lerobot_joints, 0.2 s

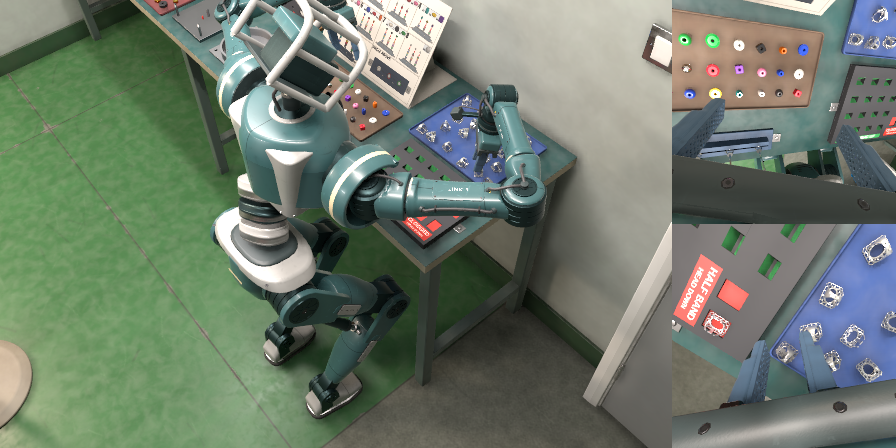R joints 97 52 -94 108 -76 89 -82, 414 -205 82, -12 10 -99, 68 74 -1, 30. L joints 83 68 -55 118 -66 101 -130, 360 243 197, -1 -33 -94, -10 -94 33, 110. Torso joints 266. Base. Camera -522 -972 1343, 34 52 -78, 79 -61 -7
{"right_j1.pos": 97.2, "right_j2.pos": 52.5, "right_j3.pos": -94.1, "right_j4.pos": 108.4, "right_j5.pos": -76.5, "right_j6.pos": 89.3, "right_j7.pos": -81.7, "right_grip.pos": 27, "left_j1.pos": 82.8, "left_j2.pos": 67.8, "left_j3.pos": -54.6, "left_j4.pos": 117.9, "left_j5.pos": -65.8, "left_j6.pos": 101.0, "left_j7.pos": -129.8, "left_grip.pos": 100, "t1.pos": 265.6, "forward.pos": 0.0, "left.pos": 0.0, "turn_left.pos": 0.0}

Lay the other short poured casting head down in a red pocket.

{"right_j1.pos": 96.6, "right_j2.pos": 46.2, "right_j3.pos": -95.4, "right_j4.pos": 99.5, "right_j5.pos": -77.4, "right_j6.pos": 84.0, "right_j7.pos": -62.8, "right_grip.pos": 27, "left_j1.pos": 82.8, "left_j2.pos": 67.8, "left_j3.pos": -54.6, "left_j4.pos": 117.9, "left_j5.pos": -65.7, "left_j6.pos": 101.1, "left_j7.pos": -129.7, "left_grip.pos": 100, "t1.pos": 265.6, "forward.pos": -0.2, "left.pos": -0.2, "turn_left.pos": 0.0}
